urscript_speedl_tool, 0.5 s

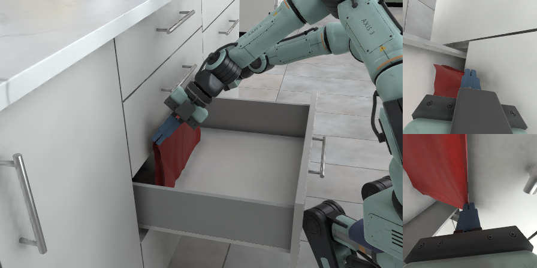R -16 500 1252, -75 44 49, -51 -86 0, 2. L -116 498 896, -70 68 -23, -72 -67 20, 2. Camera 1075, -1 48 88, 100 3 0

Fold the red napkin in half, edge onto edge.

speedl(in_tool([0.004, -0.133, -0.056, 0.30, 0.07, 0.02]), a=5) # right
rq_move(250) # right
speedl(in_tool([0.004, -0.145, -0.008, 0.10, 0.00, 0.05]), a=5) # left
rq_move(255) # left
